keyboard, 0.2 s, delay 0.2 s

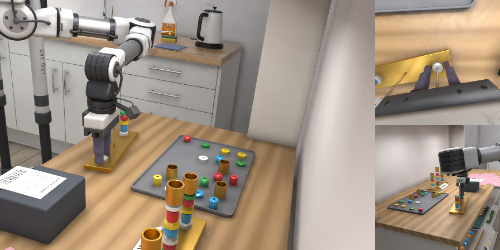R -177 405 759, 0 100 1, -15 1 -99, 35. Base. Camera 436, 3 37 93, 100 -9 0

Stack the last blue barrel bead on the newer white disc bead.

> r12
